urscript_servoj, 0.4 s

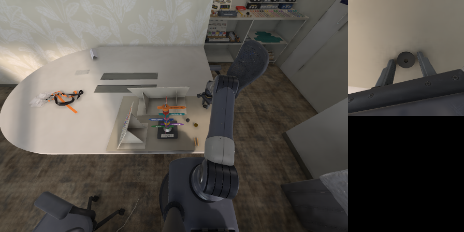R joints 11 78 47 0 55 52, 657 -122 22, 0 -1 -100, 89 45 -1, 49. Torso joints 545. Base. Head 0 56. Camera 13 153 818, 56 0 -83, 0 -100 0
servoj([0.2006, 1.3649, 0.8162, -0.0066, 0.9619, 0.9047])
rq_move(142)
set_torso([0.545])
set_base([0.000, 0.000, 0.0000])
set_head([-0.0015, 0.9790])

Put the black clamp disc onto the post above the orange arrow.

servoj([0.2005, 1.3637, 0.8182, -0.0068, 0.9609, 0.9049])
rq_move(234)
